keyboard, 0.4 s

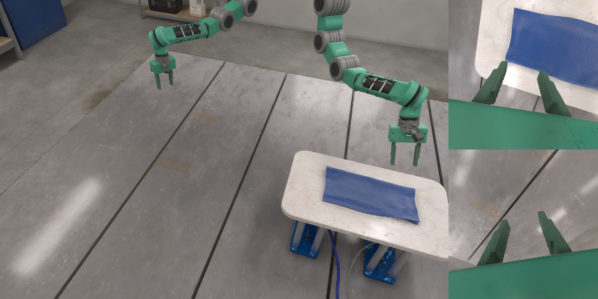R -271 887 1401, 0 100 0, -81 0 -59, 56. L 645 832 831, 10 92 -37, -93 22 29, 60. Base. Camera 1224, 1 68 73, 100 -2 0

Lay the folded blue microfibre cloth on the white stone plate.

L> d2 r30 w41
